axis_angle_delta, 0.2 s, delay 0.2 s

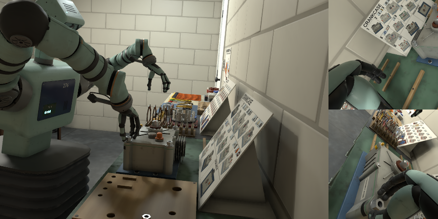R 396 -30 981, 1 -1 -100, 26 97 -1, 28, tips 12 19 105, 18 60 105, 4 60 105. L 364 362 1093, 1 0 -100, -98 19 -1, 66, tips 13 0 105, 20 -79 106, 5 -78 105. Camera 741 -872 1241, -26 95 -18, 96 28 6

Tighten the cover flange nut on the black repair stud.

right position: 0.1 -0.4 -0.2; rotation: 0.01 0.01 1.00 44.3; gripper: 2.9; thumb: 0.0 0.0 0.0; index: 0.0 0.0 0.0; middle: 0.0 0.1 0.0
left position: 0.1 -0.2 0.0; rotation: 0.84 0.54 -0.04 0.2; gripper: 6.6; thumb: 0.0 0.0 0.0; index: 0.0 0.0 0.0; middle: 0.1 0.0 0.0
